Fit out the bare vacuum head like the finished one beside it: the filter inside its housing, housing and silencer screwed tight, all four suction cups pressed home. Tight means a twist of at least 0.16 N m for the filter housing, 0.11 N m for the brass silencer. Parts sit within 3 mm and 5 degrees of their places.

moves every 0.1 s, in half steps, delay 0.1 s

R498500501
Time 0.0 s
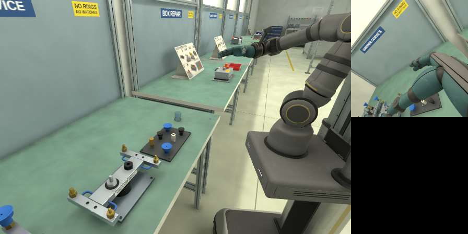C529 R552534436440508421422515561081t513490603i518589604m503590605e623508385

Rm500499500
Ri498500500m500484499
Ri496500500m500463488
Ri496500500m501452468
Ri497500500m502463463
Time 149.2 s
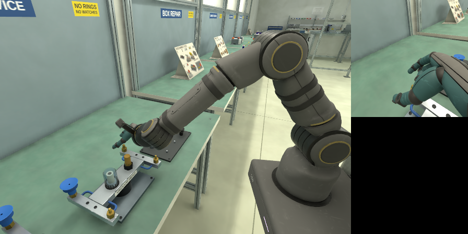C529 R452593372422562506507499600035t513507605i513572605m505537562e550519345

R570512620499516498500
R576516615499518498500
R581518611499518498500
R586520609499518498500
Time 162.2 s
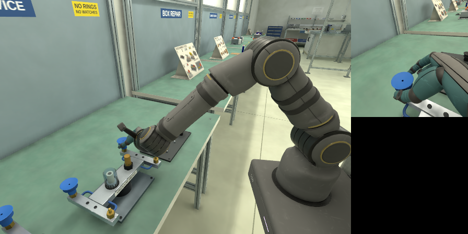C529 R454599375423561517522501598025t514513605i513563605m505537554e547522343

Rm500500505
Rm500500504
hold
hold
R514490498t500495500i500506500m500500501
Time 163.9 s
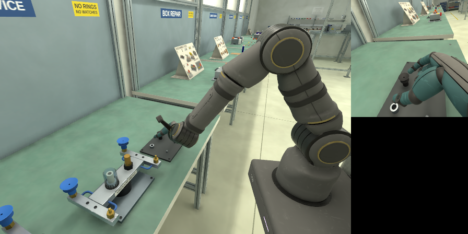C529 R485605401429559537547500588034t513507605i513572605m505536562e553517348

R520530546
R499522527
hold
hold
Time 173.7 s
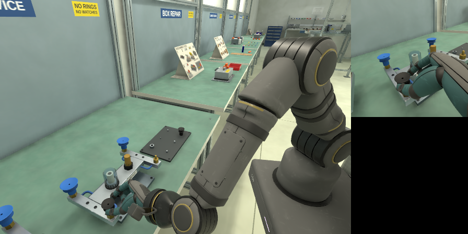C529 R463599313419557486478492597008t517526604i515554606m506538553e552521327

R496498502487500495500
R496494502487500495500t498517494
R496494502489498496500
hold
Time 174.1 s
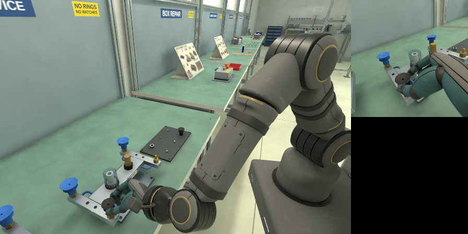C529 R463599313420558483478498597008t515525604i514554606m506538553e553520328

Rt501512497i500488496
Rt502508498i500492497
R499498503i500492498
hold
Rt501504499i500496499
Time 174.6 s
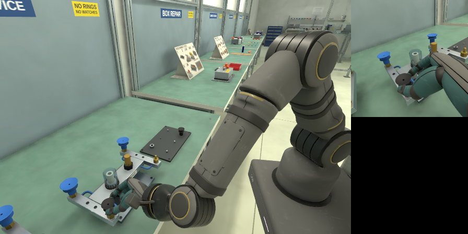C529 R463599313421558481477500597009t513525604i513555605m506538553e553519329

Rt499500500i500499500
Rt500499500i500501500
Rt500499500i500502500
Rt500498500i500502500
Rt500497500i500503500
Rt501496500i501503500
Rt500497500i500502500m500499503
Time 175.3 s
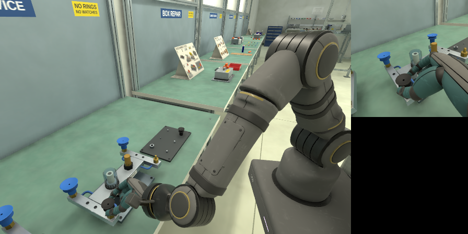C529 R463598313421558481477500597014t513521605i513558606m506538553e553519329

Rm500499506
Rm500499506
Rm500500505
Rm500500504
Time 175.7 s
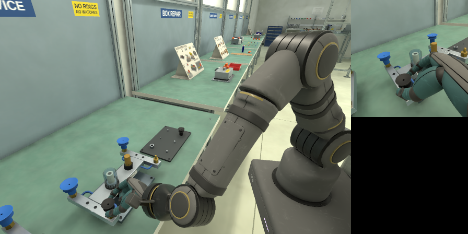C529 R463598314421558481477500597016t513519605i513560606m506536559e553519329

Rm500500502
Rm500500502
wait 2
R516488506t500495500i500505500
R532478512500502500500t500494500i500506500
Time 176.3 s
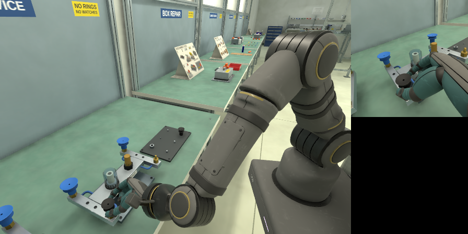C529 R463598314421558481477500597017t513519605i513560606m506536562e553519329

R540472533500506500500
R537476556500514500500
R525484587499522498500
R514492612499530498500
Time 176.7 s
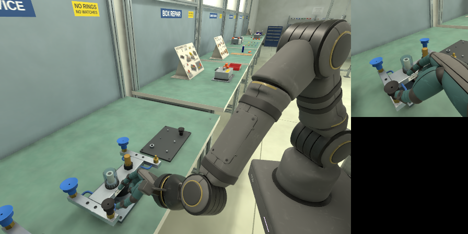C529 R469595319420558484481500598025t513513605i513565606m506536562e558515331

R511500630499536498500
R513504636499540498500
R519508640499542498500
R525508637499542498500
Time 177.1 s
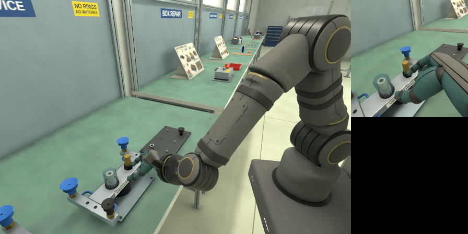C529 R471594340419559500500501600025t513513605i513566606m506536562e560513335

R533510636499540498500
R538512634499540498500
R547514632501542497500
R552516630501542497500
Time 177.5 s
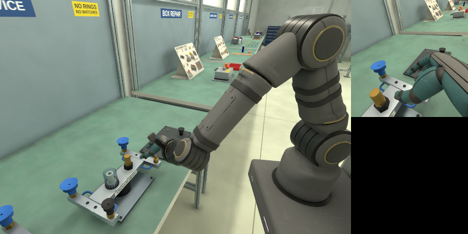C529 R477596363421559518523502597025t513513605i513566606m506536562e560513339

R559518627501542497500
R566520622499542498500
R573524619499542498500
R577524613499544498500
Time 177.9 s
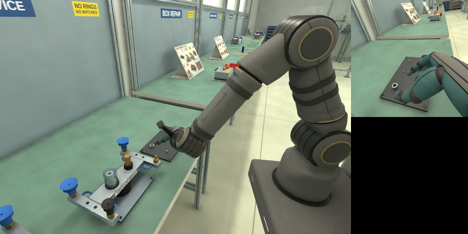C529 R487599384429560536545501589025t513513605i513566606m506536562e560513343

R582526608499542498500
R587528604499542498500
R588530597499542498500
R584530588501538497500
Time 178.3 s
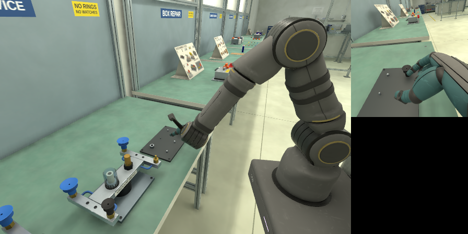C529 R501604402439561551565501576025t513513605i513566606m506536562e558514347

R555530572501530497500
R527530556501518497500
R504520535500510500500
hold
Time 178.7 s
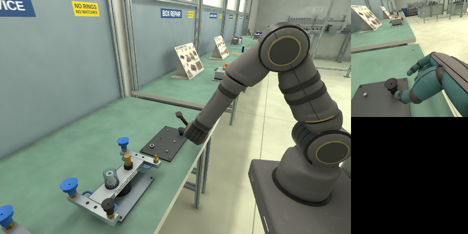C529 R510609414449561560576500565025t513513605i513566606m506536562e555516350

hold
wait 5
R497500499
hold
hold
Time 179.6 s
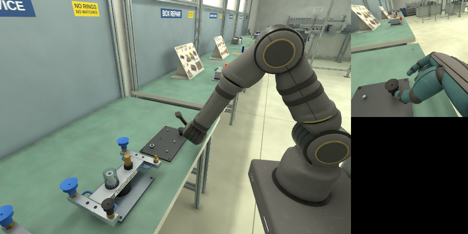C529 R510609415449561561577500564025t513513605i513566606m506536562e553517351

R500500500
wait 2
R493508509
R488514518
R483520525
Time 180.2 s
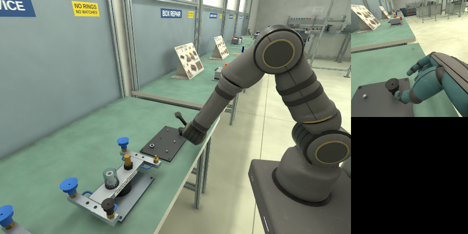C529 R509610415449561561577500564025t513513605i513566606m506536562e553518351

R481522526
R481520526
R480518524
R486514517
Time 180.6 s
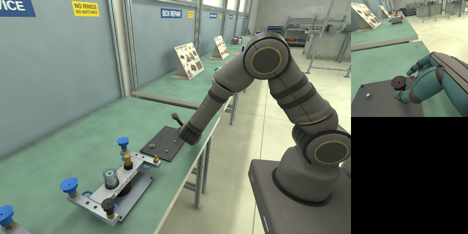C529 R506614419450561561577500564025t513513605i513566606m506536562e549521353

hold
R497502503500498500500
hold
hold
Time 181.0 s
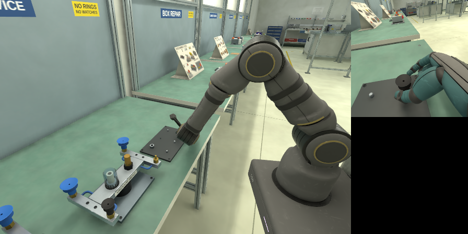C529 R505615421449561561577500564025t513513605i513566606m506536562e547523354

hold
Rt500506500i500494500
hold
Ri500494500
Rt500505500i500494500
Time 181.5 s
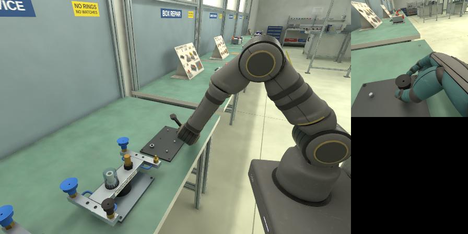C529 R505615421449561560577500564020t513517605i513562606m506536562e547523354

Rt500504500i500494500
Rt500504500i500494500
Rt500505500i501493500
Rt500501500i500498500
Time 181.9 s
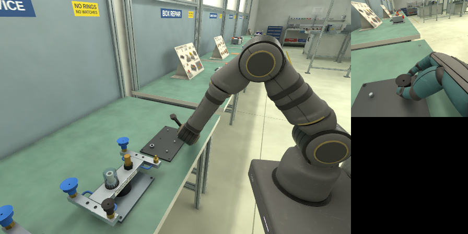C529 R505615421449561560577500564012t513521605i513555606m506536562e547523354

Rt500507498i501492497m500500499
R500500500t501514496i502486495m500500497
Rt502518494i503482493
Ri503484494m500500497
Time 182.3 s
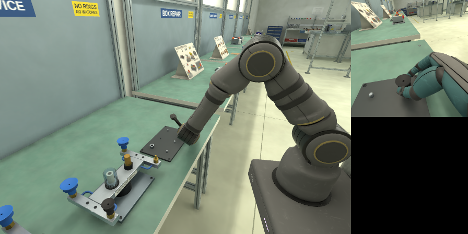C529 R505615421449561560577500564010t513522604i513552605m506537561e547523354

Rt502518495i503483494m500500497
hold
Rt501516495m500500497
hold
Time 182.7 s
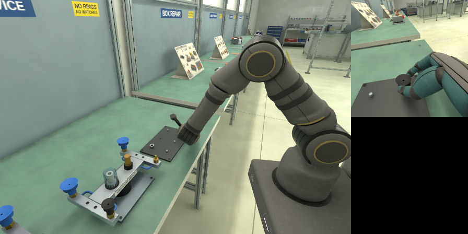C529 R505615421449561560577500564006t513525604i515551605m506537557e547523354

hold
R500478500t502516495m500500498
R498460496
R487446480500496500500
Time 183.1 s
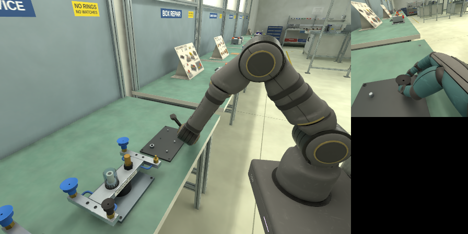C529 R505615421449561560577500564006t513526604i515550605m506537555e547523354

R473448457500490500500t503515495m500501498
R454454429500484500500
R444460407500480500500
R440464387500476500500
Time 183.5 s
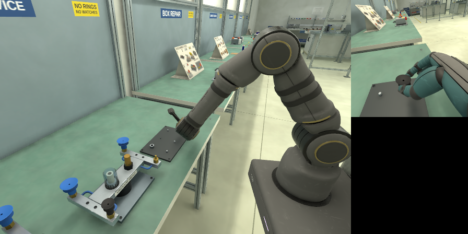C529 R501606415447561558574500567006t513526604i515550605m506537553e553518351

R443466379500476500500
R448466374500474500500
R454466374500474500500
R459464372500474500500
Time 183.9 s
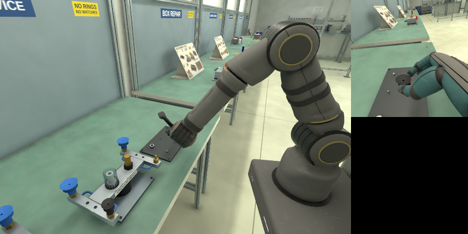C529 R492600396439561551564500577006t513526604i515550605m506538553e556515346

R468464370500474500500
R474466374500476500500t504515495
R482470383500478500500
R489488409500482500500
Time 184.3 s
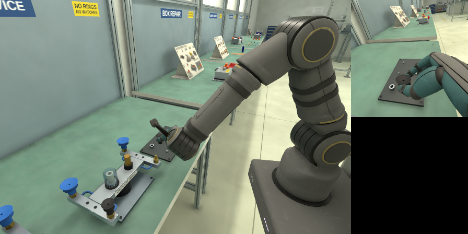C529 R485594374433561541552500585006t514526604i515550605m506538553e559513341

R493504438
R497512469500494500500
hold
R499502498498498501500
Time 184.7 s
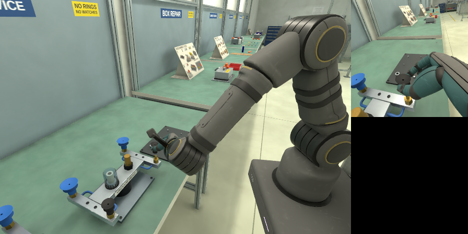C529 R484594362430561536545500589006t515526604i515551605m506538553e560513338

hold
R499500503
hold
R501502502501500497500
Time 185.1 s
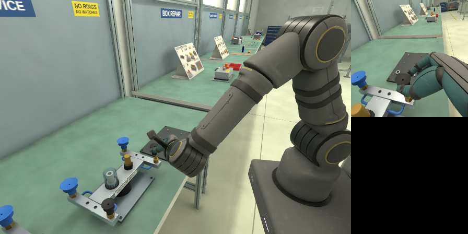C529 R484594361429561535544501590008t515524604i515552606m506538553e560513338

R502506499503500492500
R504508498505500491500
R502510499
R501512502
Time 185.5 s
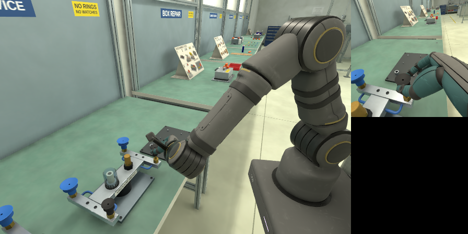C529 R484595361431563536544498590009t515524604i515552606m506538553e559513338

R501512502
R501510502
hold
hold
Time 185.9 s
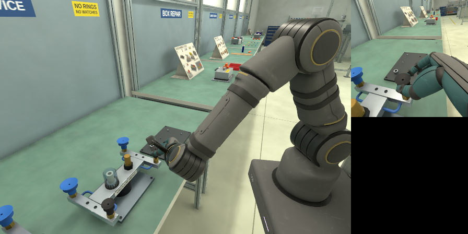C529 R484597361432563536544497590009t516524604i515552606m506538553e558514337

R498502501
hold
hold
R498506501501500497500
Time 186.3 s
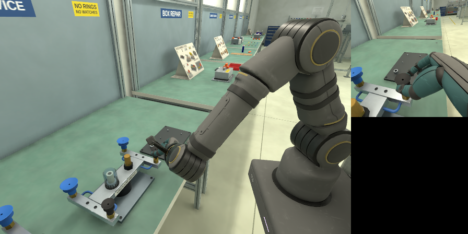C529 R484597361432563536544497590009t516524604i515553606m506538553e558514337

R498512501503500497500
R498516501505500496500
R498518501505500496500t499517495i501482493
R498518501506500498500
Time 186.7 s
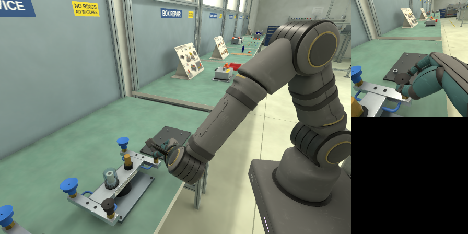C529 R484598361432563538544494589009t518524604i515552606m506538553e557515337

R498522501505500496500
R498524501505500496500
R497526499
R498522501503500497500
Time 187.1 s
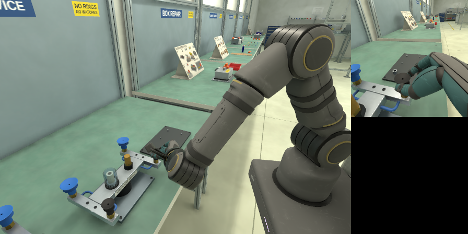C529 R484599361433563540545491589009t519524604i514552606m506538553e555516336

R496520502
hold
hold
R494512502493500499500
R497506503490500502500
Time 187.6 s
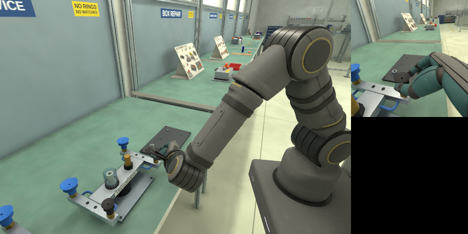C529 R485600361433562541545489589009t521524604i514553606m506538553e554517336

R497500503486500504500
R497496503486498504500
R497496503488500503500
hold
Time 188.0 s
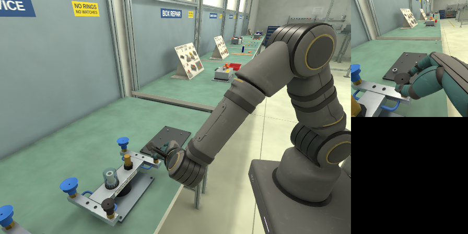C529 R484599361432563538545495589009t518523605i514552605m506538553e556516337

hold
hold
Rt500514496i501487496
Rt500505499i500496499
Rt500499500i500501500
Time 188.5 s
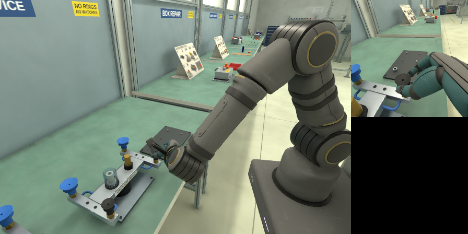C529 R484599361432564536545498589010t516523605i513552605m506538553e557515337

Rt500499500i501501500
Rt500498500i500502500
Rt500498500i500502500
Rt499495500i500506500m500500502
Rt498496500m500499505
Rt498499500i500504500m500498506
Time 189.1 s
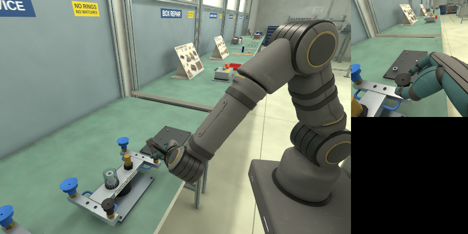C529 R484599361432564536545498589017t516518605i513558606m506538553e557515337

Rt498501500i499501500m500499506
Rm499500505
hold
hold
